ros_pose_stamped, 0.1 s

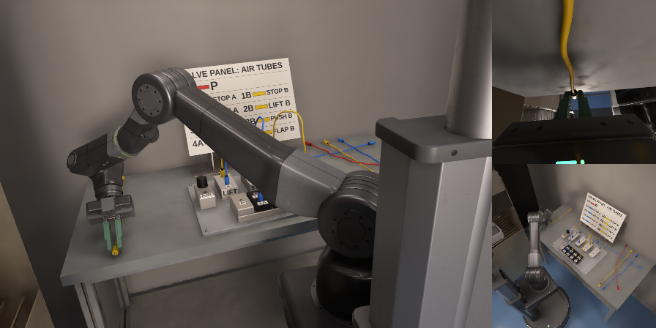R 334 506 22, -75 -12 -65, 15 -99 0, 13. Base. Camera -451 244 523, 92 -9 -38, -13 -99 -7
pose: {position: {x: 0.3341, y: 0.5057, z: 0.0217}, orientation: {x: 0.907, y: 0.068, z: -0.414, w: 0.033}}
gripper: {position: 0.0132}
base: {forward: 0.0000, left: 0.0000, turn_left: 0.000}

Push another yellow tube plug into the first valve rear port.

pose: {position: {x: 0.3348, y: 0.5027, z: 0.0465}, orientation: {x: 0.921, y: 0.047, z: -0.387, w: 0.019}}
gripper: {position: 0.0000}
base: {forward: 0.0000, left: -0.0001, turn_left: 0.000}
